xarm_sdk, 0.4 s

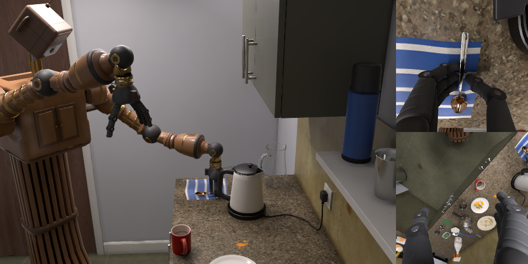R 681 2 556, 0 0 -100, 0 100 0, 126, tips 0 -75 145, 23 74 147, 0 74 147, -23 74 147. L 558 576 18, 0 0 -100, 69 -72 0, 12, tips 0 16 145, 23 -14 147, 0 -14 147, -23 -14 147. Camera 1717 -712 986, -66 67 -35, 72 70 -3
right.set_servo_cartesian([681.2, 2.5, 555.9, -180.0, 0.0, 180.0])
right.set_gripper_position(850)
right.move_thumb(0.0, -75.3, 145.1)
right.move_index(23.0, 73.6, 146.7)
right.move_middle(0.0, 73.6, 146.7)
right.move_ring(-23.0, 73.6, 146.7)
left.set_servo_cartesian([558.1, 576.1, 18.5, 179.9, 0.0, 43.9])
left.set_gripper_position(78)
left.move_thumb(0.0, 15.5, 144.8)
left.move_index(23.0, -13.6, 146.7)
left.move_middle(0.0, -13.7, 146.6)
left.move_ring(-23.0, -13.7, 146.6)

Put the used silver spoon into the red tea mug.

right.set_servo_cartesian([680.9, 2.3, 555.9, -180.0, 0.0, 180.0])
left.set_servo_cartesian([557.8, 575.7, 18.5, 180.0, 0.0, 43.9])
left.set_gripper_position(0)
left.move_thumb(0.0, 14.2, 145.0)
left.move_index(23.0, -4.6, 147.1)
left.move_middle(0.0, -7.2, 146.7)
left.move_ring(-23.0, -5.9, 146.8)
